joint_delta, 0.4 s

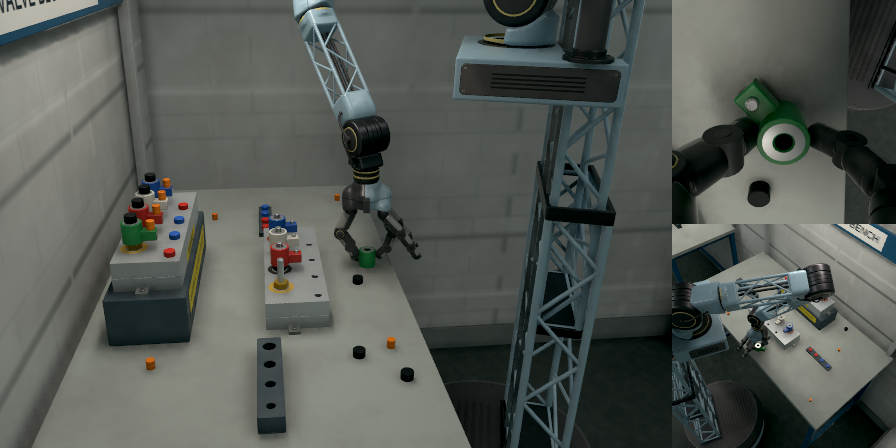R joints 14 78 27 136 -134 40 -56, 349 107 40, -4 -1 -100, -98 -18 4, 34, tips 0 -31 175, 30 111 168, 0 27 177, -30 113 166. Torso joints 828. Base. Camera 123 1445 684, 20 -90 -39, -97 -23 1

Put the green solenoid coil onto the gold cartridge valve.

R518476575502603516616485t500510497i500493504m500485496r500488507 B500500500
